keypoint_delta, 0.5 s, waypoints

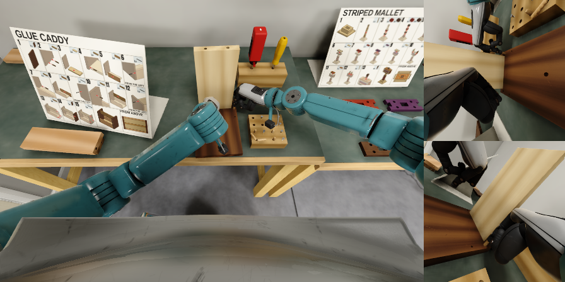R 89 540 444, -38 90 22, -66 -43 61, 0, tips 21 44 80, 17 48 124, 6 44 75. L -44 499 357, -48 84 25, -46 0 -89, 0, tips 21 -44 80, 18 -45 123, 6 -44 74. Base. Head 0 62. Camera 1384, 0 88 47, 100 0 0

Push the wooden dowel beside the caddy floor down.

R499496499504501497504502497t500500500i500500500m500500500 L500500502501501499501501499t501499500i500498500m499500501 B500500500
